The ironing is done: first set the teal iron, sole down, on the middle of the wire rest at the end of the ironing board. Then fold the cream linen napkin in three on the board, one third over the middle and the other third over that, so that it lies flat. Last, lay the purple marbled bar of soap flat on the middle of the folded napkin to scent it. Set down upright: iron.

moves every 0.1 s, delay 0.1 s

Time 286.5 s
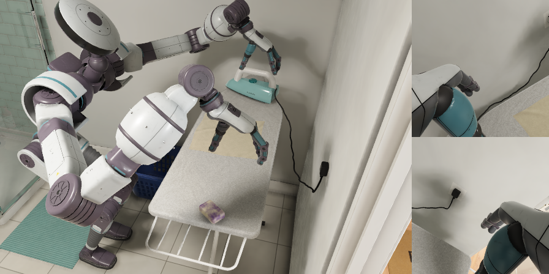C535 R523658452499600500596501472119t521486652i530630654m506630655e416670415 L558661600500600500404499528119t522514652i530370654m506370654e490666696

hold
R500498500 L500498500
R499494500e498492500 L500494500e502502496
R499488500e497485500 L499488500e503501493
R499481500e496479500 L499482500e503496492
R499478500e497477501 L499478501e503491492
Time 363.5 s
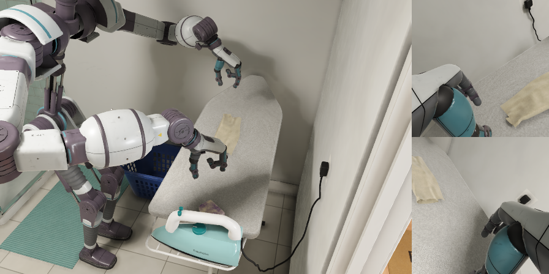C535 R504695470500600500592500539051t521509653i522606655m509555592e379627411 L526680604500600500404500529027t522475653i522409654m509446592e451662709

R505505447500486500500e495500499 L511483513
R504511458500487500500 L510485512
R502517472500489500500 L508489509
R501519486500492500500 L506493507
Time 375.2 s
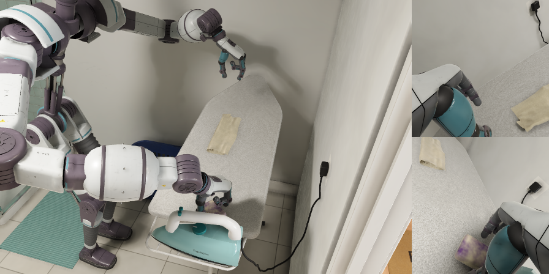C535 R508714448500600500582500557048t521511653i521605655m508554593e380633412 L530673608499600500404499528027t522475653i522409654m509446593e453659710

R500506500
R500506500
R500507500
R500506500
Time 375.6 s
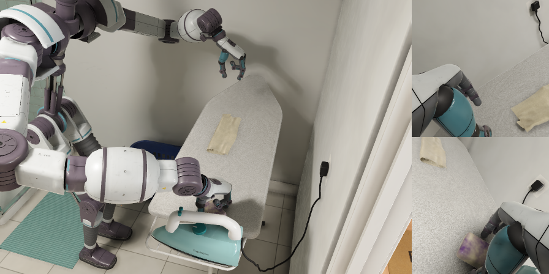C535 R508716448500600500582500558048t521511653i521605655m508554593e381634412 L530673608499600500404499528027t522475653i522409654m509446593e453659710

R500500500i500501500
hold
hold
hold
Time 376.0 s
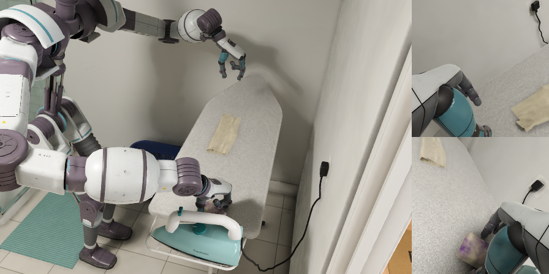C535 R508716448500600500582500558048t521511653i522605655m508554593e381634412 L530673608499600500404499528027t522475653i522409654m509446593e453660710

hold
hold
hold
R500499499t501504500i500498500
R499499499t501508500i500494500
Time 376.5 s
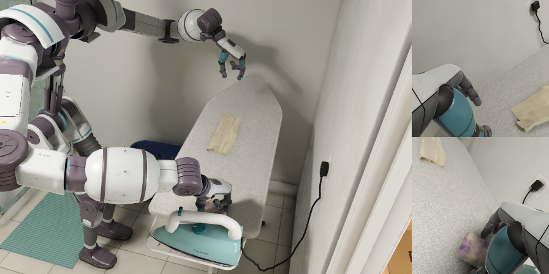C535 R508716448500600500582500558049t521511653i522605655m508554593e381634412 L530673608499600500404499528027t522475653i522409654m509446593e453659710

Rt500510500i500491500
Rt500511500i500489500
Rt500510500i501489500
Rt500499500i500498500
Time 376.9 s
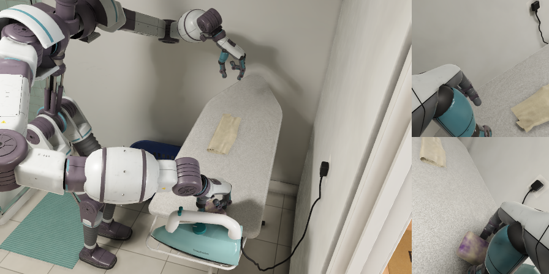C535 R508716448500600500582500558032t521522653i522595655m508554593e380634412 L530673608499600500404499528027t522475653i522409654m509446593e453659710

Rt500503499i500495499m500500499
Rt501509498i501490498m500499496
Rt501513498i502487498
Rm500500496
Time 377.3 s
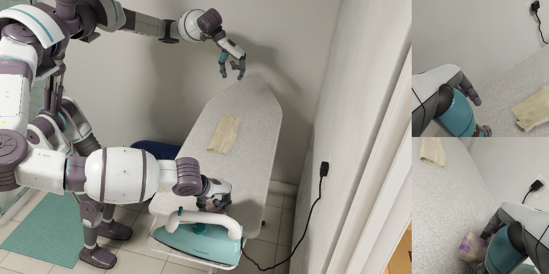C535 R508716448500600500582500558029t522524653i522592654m508554591e380634412 L530673608499600500404499528027t522475653i522409654m509446593e453659710

Rt501513498i502486498m500500496
Rt501514498i501486498m500500496
Rm500500496
Rm501500496
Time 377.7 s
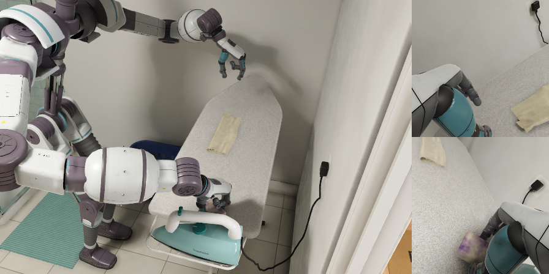C535 R508716448500600500582500558028t522524653i522591655m508554586e380634412 L530673608499600500404499528027t522475653i522409654m509446593e453659710

hold
Rm500500496
R500499500
R500496500
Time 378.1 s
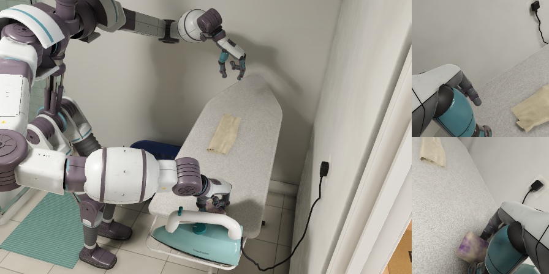C535 R508716448500600500582500558028t522524653i522591655m509554581e380634412 L530673608499600500404499528027t522475653i522409654m509446593e453659710

R501491500m500502499
R501483501
R500476501
R500474500
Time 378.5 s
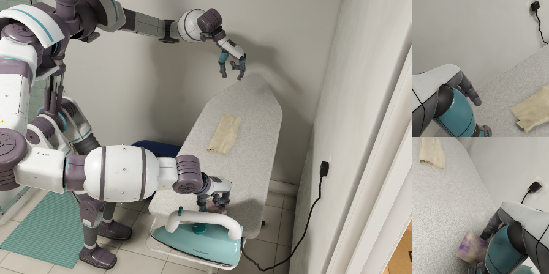C535 R508713448500600500582500557029t522524653i522591655m509556579e380633412 L530673608499600500404499528027t522475653i522409654m509446593e453659710

R500477500
R500486500
hold
R500500500
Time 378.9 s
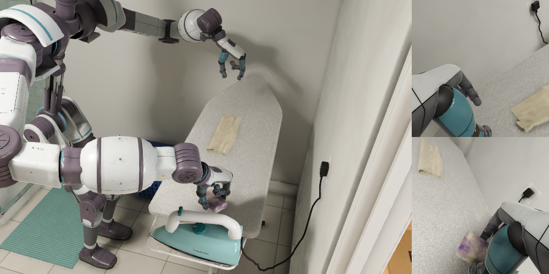C535 R508703448500600500582500557029t522524653i522591655m509556579e379630411 L530673608499600500404499528027t522475653i522409654m509446593e453659710

hold
R500499502500501500500
R501498511500503500500
R503496523500505500500e504495500
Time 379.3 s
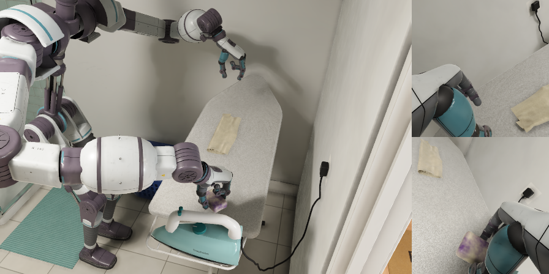C535 R508703448500600500582500557029t522524653i522591655m509556579e379630411 L530673608499600500404499528027t522475653i522409654m509446593e453659710

R505495539500508500500e509495501
R507492550500511500500e513497503
R506493556500513500500e516500505
R507491555500513499500e519501506
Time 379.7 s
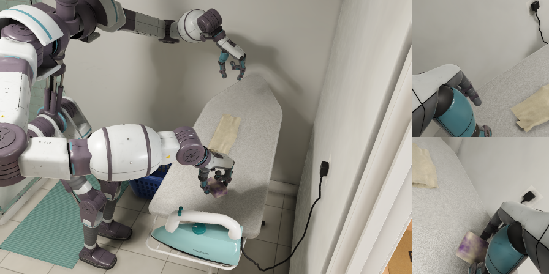C535 R511701467500600500590500544029t522524653i522591655m509556579e384629412 L530673608499600500404499528027t522475653i522409654m509446593e453659709

R506493555500513500500e523504508
R506493555500513500500e527507510
R508492556500513500500e531508513
R507495556500512500500e534511516
